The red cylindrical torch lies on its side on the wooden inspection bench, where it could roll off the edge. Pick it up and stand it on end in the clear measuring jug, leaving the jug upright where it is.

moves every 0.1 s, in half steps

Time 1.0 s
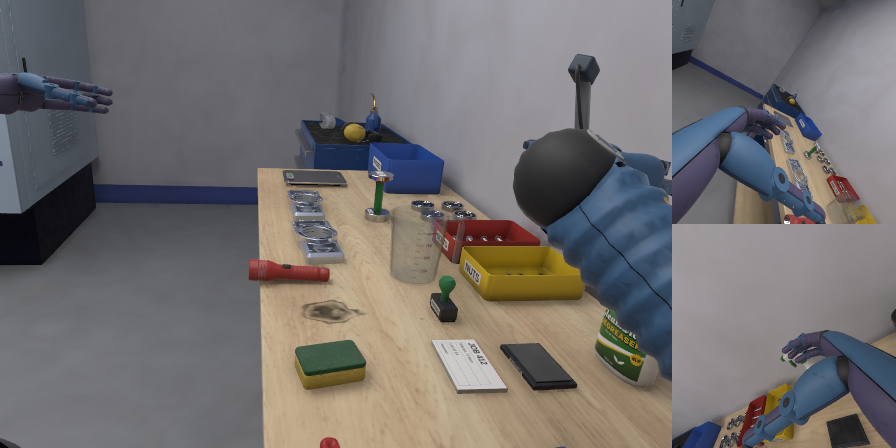C520 R581526402508508599598515491116t515473639i523611642m506611642r489611637e591576252 L400526465595516526527497404117t515527639i523389642m506389642r489389637e309631429

R498496498 L498496498
R498496498 L508502500t500497501i500504500m500504500r500504500
L522512501500500502500t500494502i500507500m500507500r500507500
L542526505500502508500t500491502i500510500m500510500r500510500
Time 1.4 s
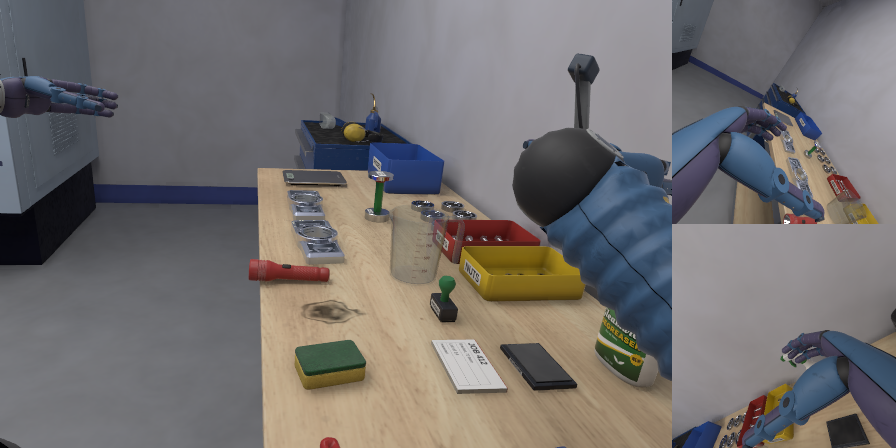C520 R581526402508508599598515491116t515473639i523611642m506611642r489611637e591576252 L403528466595518526527497404113t515522640i523394642m506394642r490394637e310631429

L560540506500502518500t500490501i500511500m500511500r500511500
L572550508501502526500t500491503i500511500m500511500r500511500
L576554508501502530500t500491501i500511500m500511500r500511500
L580556510501504534500t500490502i500502500m500502500
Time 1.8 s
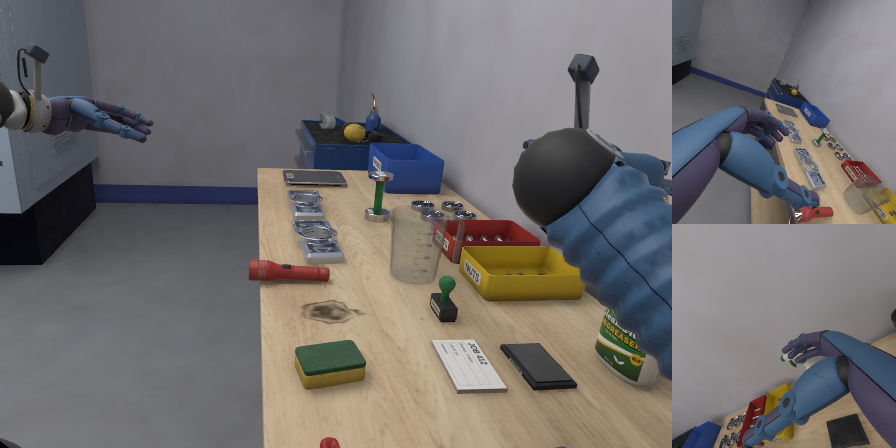C520 R581526402508508599598515491116t515473639i523611642m506611642r489611637e591576252 L419541468590536524525502403087t515510643i523408642m506408642r490408637e308626432

L584558510501504536500t500489503i500506500m500503500r500506500
L582558512503504536500t500505500i500502500m500502500r500501500
L578558516503504534500t500507499i500505500m500505500r500502500
L574558516501504534500t500505498m500504500
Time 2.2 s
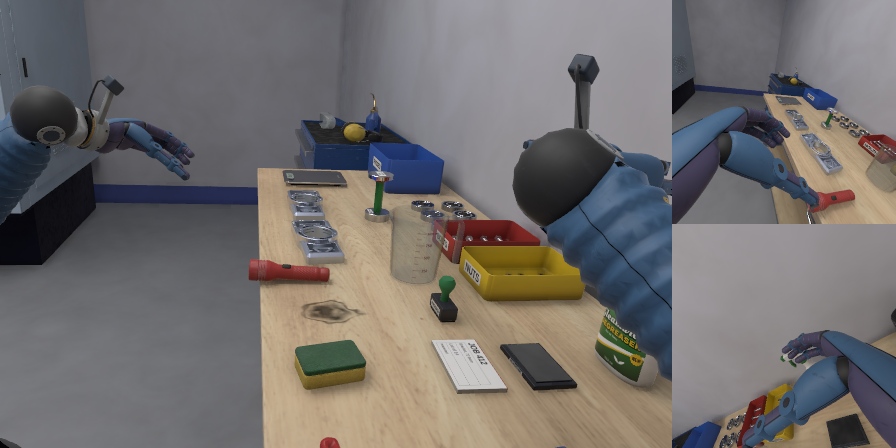C520 R581526402508508599598515491116t515473639i523611642m506611642r489611637e591576252 L434553471581555522521509403086t515511644i523411642m506410642r490411637e312617440

L572560512501504534500t500495498
L572562510501504534500t500493499
L572566510501504534500
L572568512501504536500
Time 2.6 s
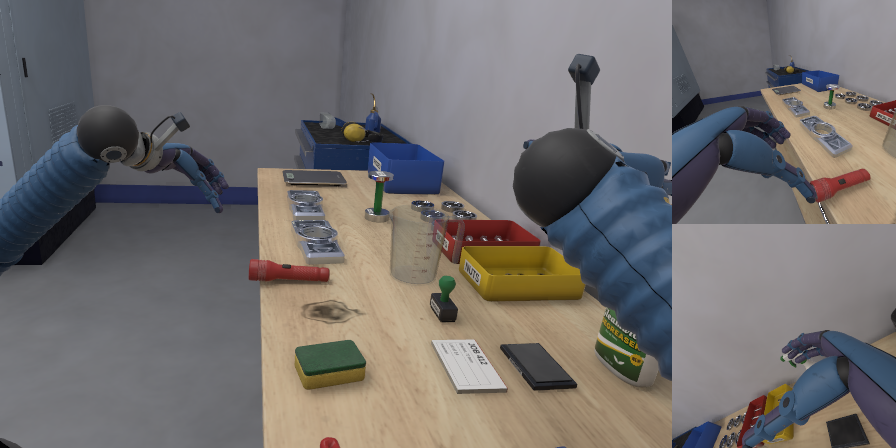C520 R581526402508508599598515491116t515473639i523611642m506611642r489611637e591576252 L450570474562575520515514402078t515506642i523413642m506413642r490412637e324614447

L572572514501504536500t500498501i500503500m500502500
L564574514501504530500t500486503i499510499m500505499e556502515
L552574511501502522500t500501499i500499500m501500500e540510505
L534562507500500514500t500504499i500498500m500499500
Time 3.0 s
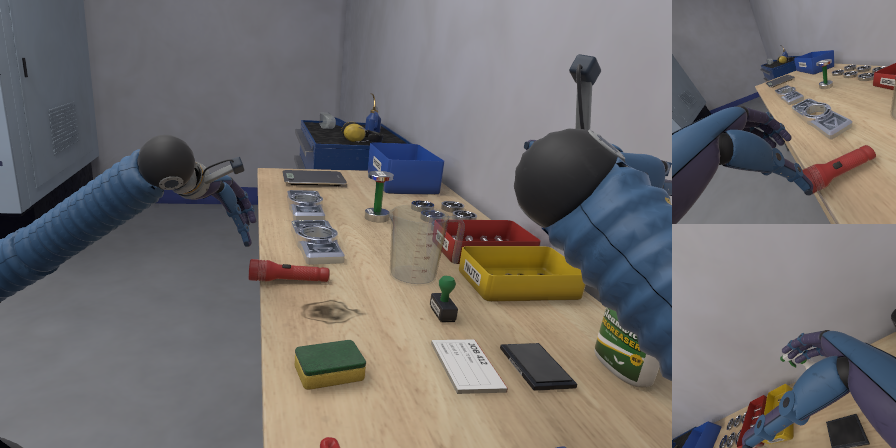C520 R581526402508508599598515491116t515473639i523611642m506611642r489611637e591576252 L463587477546587519510517402070t515501643i523417642m506415642r490412637e337614451

L518544504t500506498i501494501m500497501
L506526502i500498500
Lm500499500
hold
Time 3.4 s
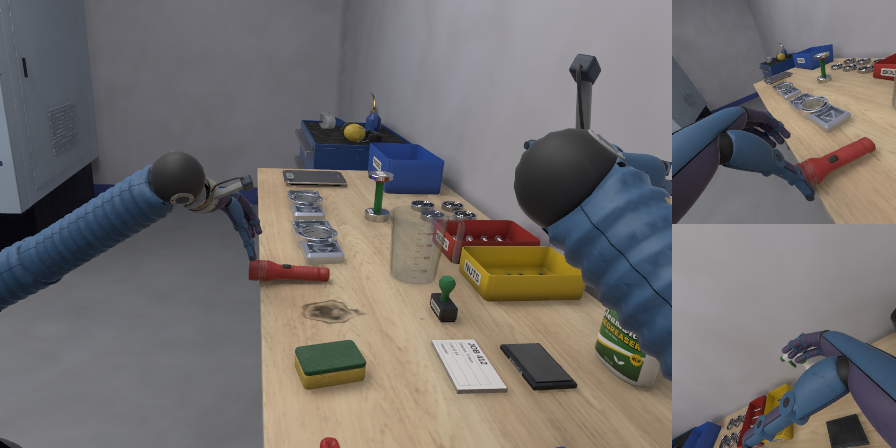C520 R581526402508508599598515491116t515473639i523611642m506611642r489611637e591576252 L464592477545587520510517402076t515504642i523413642m506413642r490412637e338617450

L498496498
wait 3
L496494498
hold
hold
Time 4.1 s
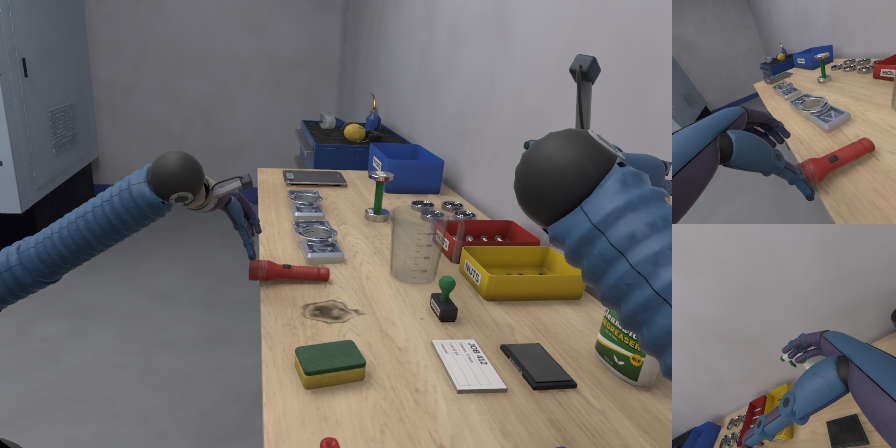C520 R581526402508508599598515491116t515473639i523611642m506611642r489611637e591576252 L464592477545587520510517402076t515504642i523413642m506413642r490412637e338616450

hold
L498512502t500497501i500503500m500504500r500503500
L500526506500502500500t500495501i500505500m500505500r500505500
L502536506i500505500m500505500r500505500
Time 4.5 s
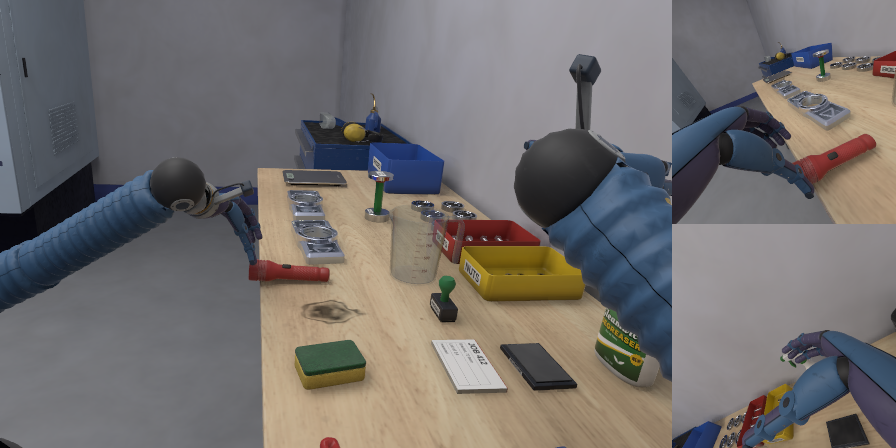C520 R581526402508508599598515491116t515473639i523611642m506611642r489611637e591576252 L465595478545587519509517402071t515502643i523416642m506416642r490415637e337618449

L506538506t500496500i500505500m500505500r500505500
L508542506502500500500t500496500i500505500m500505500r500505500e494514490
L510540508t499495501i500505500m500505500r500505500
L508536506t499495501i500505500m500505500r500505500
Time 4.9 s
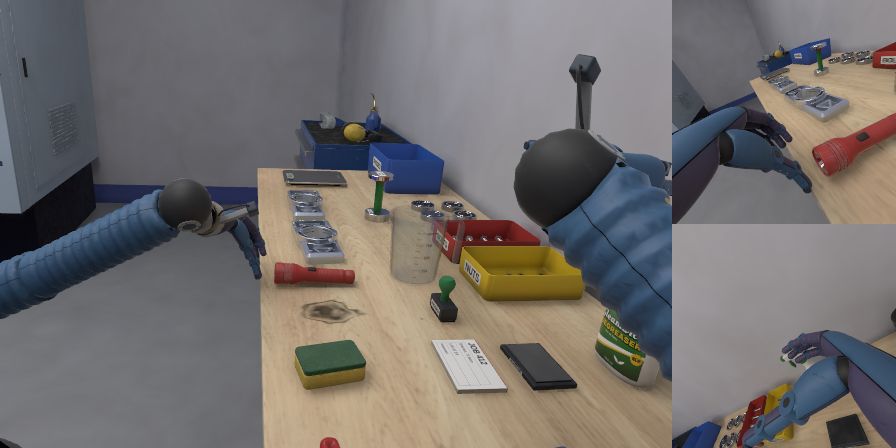C520 R581526402508508599598515491116t515473639i523611642m506611642r489611637e591576252 L467605479545587520508518402058t515495644i523423642m506423642r490422637e335621447

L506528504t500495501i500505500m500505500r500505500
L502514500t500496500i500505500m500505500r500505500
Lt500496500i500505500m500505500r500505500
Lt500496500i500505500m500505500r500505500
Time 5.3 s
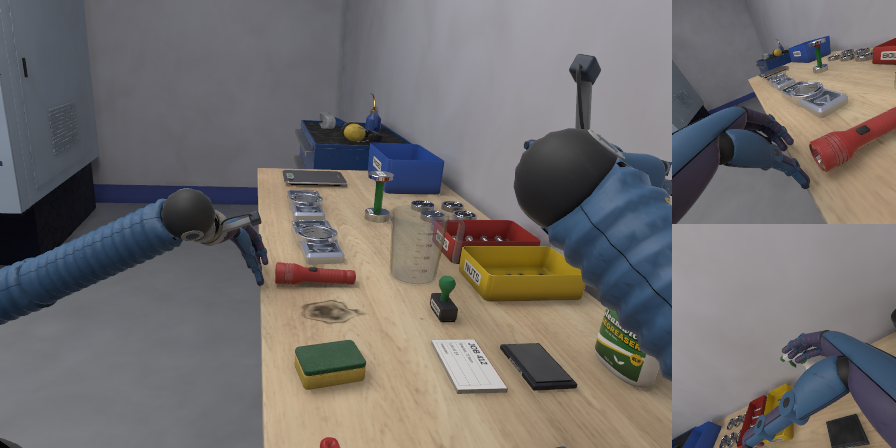C520 R581526402508508599598515491116t515473639i523611642m506611642r489611637e591576252 L468608480545587520509518402048t515491644i523428642m506428642r490427637e335623445

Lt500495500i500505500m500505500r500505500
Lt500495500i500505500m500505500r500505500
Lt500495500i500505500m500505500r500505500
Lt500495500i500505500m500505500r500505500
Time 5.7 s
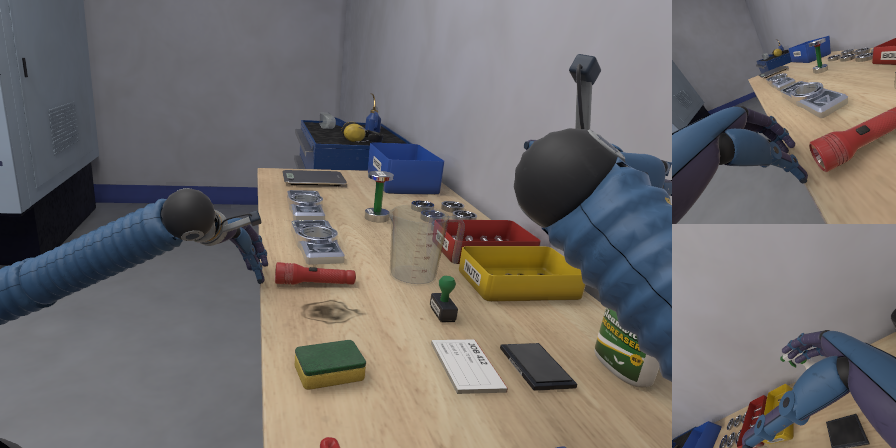C520 R581526402508508599598515491116t515473639i523611642m506611642r489611637e591576252 L468608480545587520509518402034t515484644i523434642m506435642r490433637e335623445

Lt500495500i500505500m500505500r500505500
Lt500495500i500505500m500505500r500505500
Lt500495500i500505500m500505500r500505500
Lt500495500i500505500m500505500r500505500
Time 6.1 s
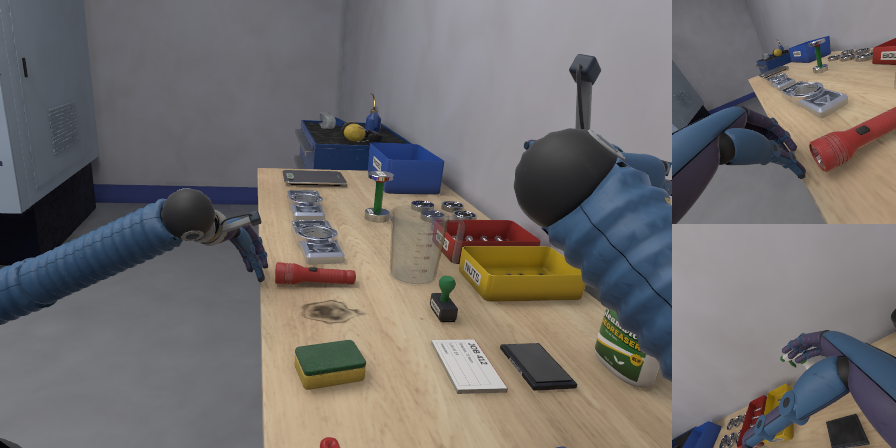C520 R581526402508508599598515491116t515473639i523611642m506611642r489611637e591576252 L468608480545587520509518402020t515477644i523442642m506442642r490441637e335623445

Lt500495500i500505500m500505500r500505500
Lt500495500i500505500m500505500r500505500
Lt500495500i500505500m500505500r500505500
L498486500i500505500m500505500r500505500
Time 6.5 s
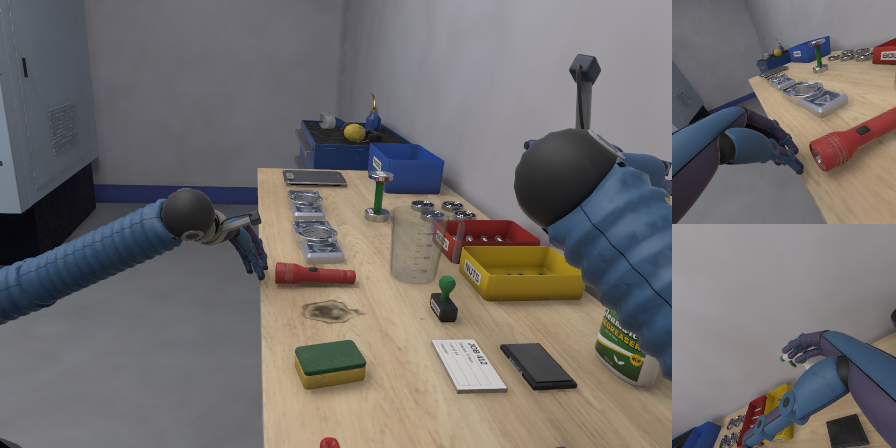C520 R581526402508508599598515491116t515473639i523611642m506611642r489611637e591576252 L468608480545587520509518402008t515471644i523448642m506448642r490447638e335623445

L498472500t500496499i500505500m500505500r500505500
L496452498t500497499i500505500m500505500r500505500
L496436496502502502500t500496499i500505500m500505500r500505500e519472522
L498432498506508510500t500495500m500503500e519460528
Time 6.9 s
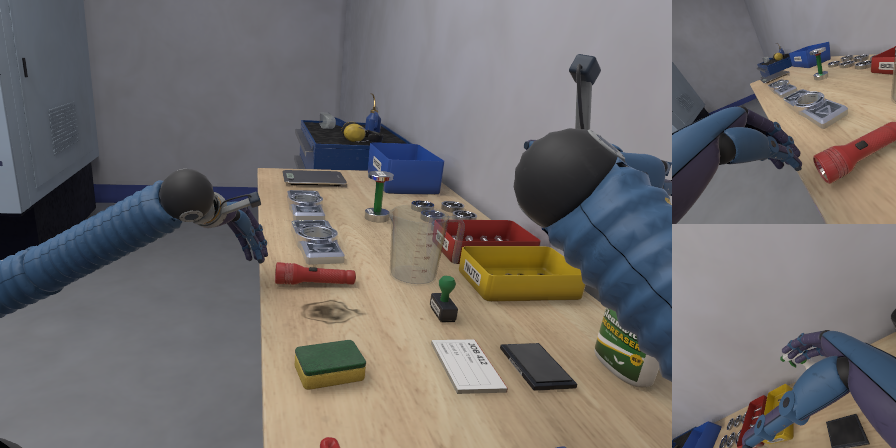C520 R581526402508508599598515491116t515473639i523611642m506611642r489611637e591577252 L468598479544587521507519402000t515466644i523454643m506454642r490453638e338619448

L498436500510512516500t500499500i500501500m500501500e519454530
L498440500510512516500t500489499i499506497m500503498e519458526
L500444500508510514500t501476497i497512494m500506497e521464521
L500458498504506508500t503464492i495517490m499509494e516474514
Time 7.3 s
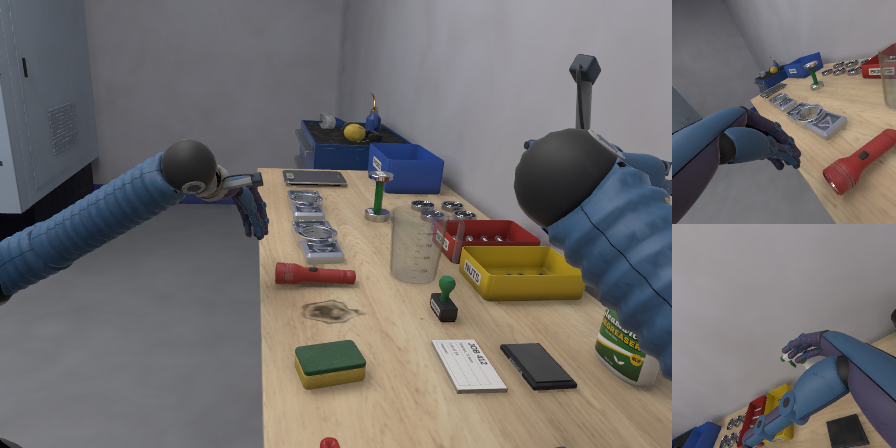C520 R581526402508508599598515491116t515473639i523611642m506611642r489611637e591576252 L468586480536590523497526403000t515461644i523455642m506455642r490454638e342610454

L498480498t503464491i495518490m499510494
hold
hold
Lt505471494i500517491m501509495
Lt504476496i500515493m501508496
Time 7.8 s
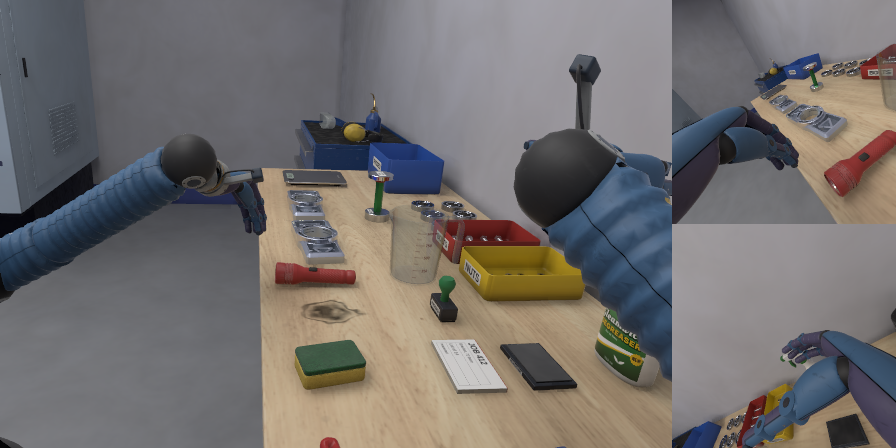C520 R581526402508508599598515491116t515473639i523611642m506611642r489611637e591576252 L467585480536591523497526404000t513460643i521454642m505454642r490454638e342609454

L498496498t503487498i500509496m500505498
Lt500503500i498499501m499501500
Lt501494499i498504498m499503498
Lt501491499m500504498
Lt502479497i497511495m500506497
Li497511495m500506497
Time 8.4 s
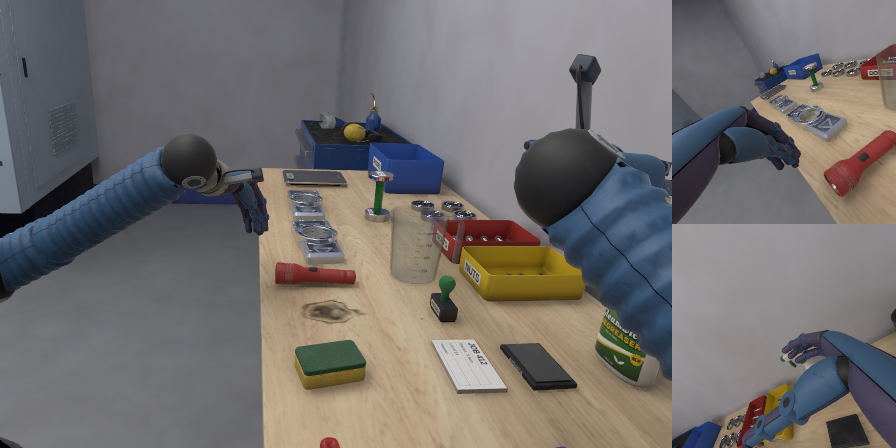C520 R581526402508508599598515491116t515473639i523611642m506611642r489611637e591576252 L468585480536591523497526404000t514459643i523455643m506454643r490454638e342609454

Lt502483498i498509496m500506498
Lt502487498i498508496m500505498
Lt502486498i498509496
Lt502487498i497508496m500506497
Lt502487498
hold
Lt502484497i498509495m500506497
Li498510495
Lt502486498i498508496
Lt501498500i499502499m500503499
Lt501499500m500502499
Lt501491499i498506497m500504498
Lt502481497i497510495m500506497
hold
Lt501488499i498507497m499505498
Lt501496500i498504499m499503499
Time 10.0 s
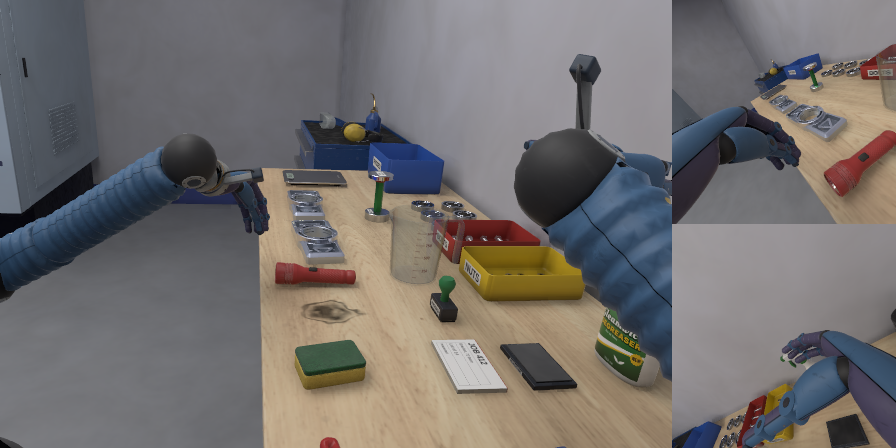C520 R581526402508508599598515491116t515473639i523611642m506611642r489611637e591576252 L468585480536591523497526404000t514460643i524454642m506454643r490454638e342609454

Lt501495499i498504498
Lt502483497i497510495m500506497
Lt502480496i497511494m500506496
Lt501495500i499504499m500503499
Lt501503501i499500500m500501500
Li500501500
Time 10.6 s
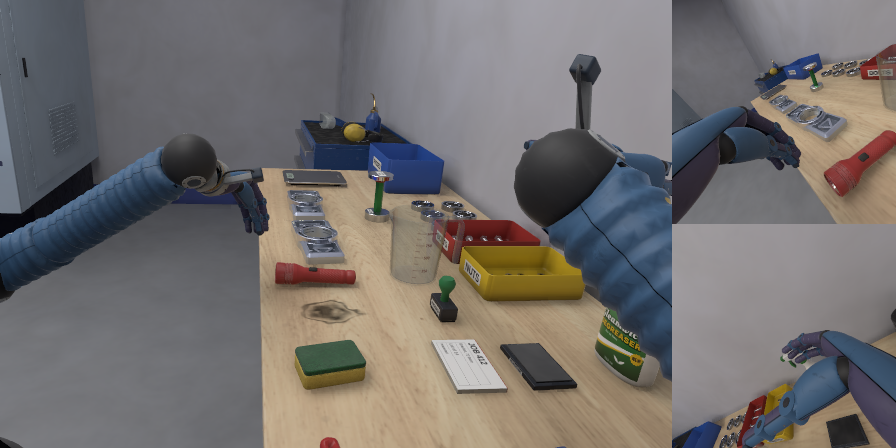C520 R581526402508508599598515491116t515473639i523611642m506611642r489611637e591576252 L468585480536591523497526404000t514461643i523454643m506454643r490454638e342609454

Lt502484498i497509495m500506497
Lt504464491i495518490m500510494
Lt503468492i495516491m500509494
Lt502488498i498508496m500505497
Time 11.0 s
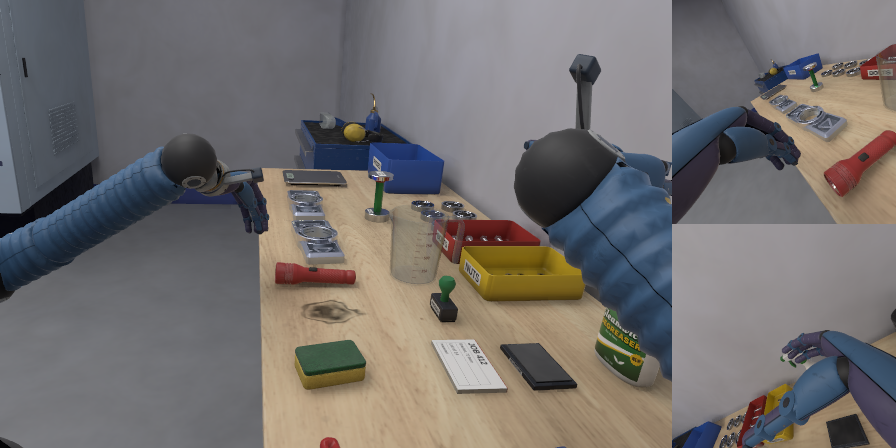C520 R581526402508508599598515491116t515473639i523611642m506611642r489611637e591576252 L468585480536591523497526404000t514458642i521454643m506454642r490454638e342609454

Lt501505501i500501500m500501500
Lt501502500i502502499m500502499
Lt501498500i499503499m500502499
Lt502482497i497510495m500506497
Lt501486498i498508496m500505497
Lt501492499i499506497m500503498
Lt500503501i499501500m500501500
